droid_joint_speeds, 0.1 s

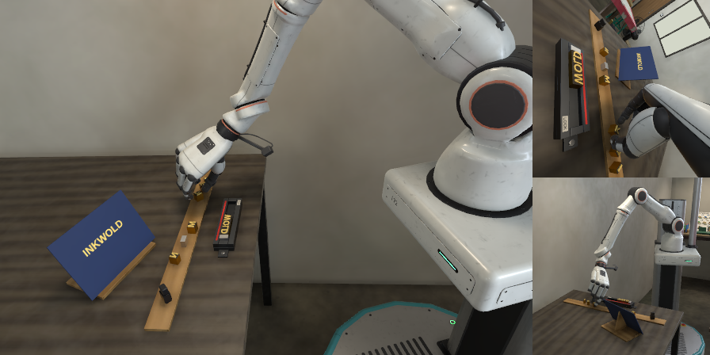R joints 53 51 99 -78 -39 19, 544 -446 40, 21 -36 -91, 89 45 3, 14, tips 21 41 177, 21 92 179, 9 61 105, -14 57 93, -30 55 85. Torso joints 583. Camera 541 451 663, -18 -81 -56, -97 25 -5

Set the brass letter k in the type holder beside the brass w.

[0.00, 0.01, -0.01, 0.01, 0.00, -0.01, 0.95, 0.001, 0.011, 0.000, 0.003, -0.015, 0.000, 0.000, 0.000, 0.000, 0.000, 0.000, 0.000, 0.000, 0.000, 0.000, 0.000]
